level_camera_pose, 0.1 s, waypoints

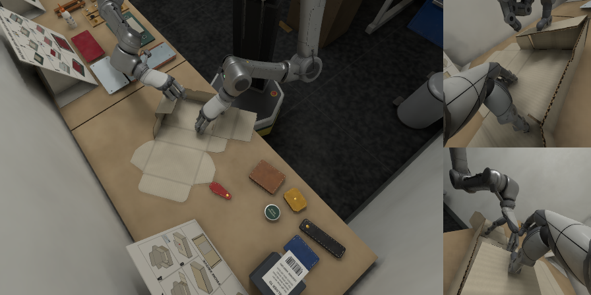R -200 738 531, 43 87 -25, 75 -50 -44, 27, tips 15 21 122, 17 82 123, 6 47 80, -11 43 71. L -92 836 495, -11 99 8, 77 3 64, 104, tips 9 9 133, 25 -112 135, 6 -115 135, -11 -113 131. Base. Camera 1654, -5 91 40, 100 5 0
R450685383543587475575450456027t500500500i500500500m500500500r500500500 L477709374489599508577503564104t500500500i500500500m500500500r500500500 B500500500

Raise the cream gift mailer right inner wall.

R451692382543587475575450456028t500500501 L477712374491599511577500563104t501496501m498496501 B500500501
